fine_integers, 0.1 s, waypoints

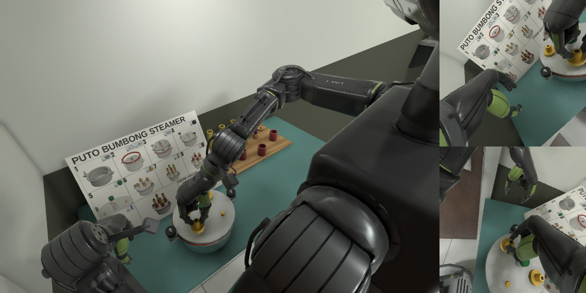R 325 201 959, -17 10 -98, 52 86 0, 4, tips 15 33 124, 16 60 125, 7 45 62, -10 42 56, -22 42 51. L 369 369 972, 0 0 -100, -93 36 0, 41, tips 15 -19 124, 23 -75 125, 6 -75 125, -10 -40 66, -22 -39 60. Base. Camera 11 356 1470, 61 -49 -62, -66 -75 -6
32471,20143,95925,-7922,-28426,-791,409,1546,3330,12366,1562,6028,12469,675,4450,6248,-965,4212,5635,-2183,4167,5078,36888,36901,97230,-17824,25841,11,4056,1511,-1930,12403,2344,-7474,12532,648,-7499,12504,-969,-4000,6647,-2155,-3944,6004,0,0,0

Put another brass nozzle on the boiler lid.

32523,20158,95525,-7938,-28424,-796,0,1676,4296,12077,1753,5209,12237,673,4453,6240,-974,4227,5625,-2082,3996,5229,36903,36888,97225,-17957,25728,27,3987,1522,-1914,12414,2340,-7387,12484,602,-7503,12515,-979,-4023,6521,-2144,-3890,5969,40,57,6
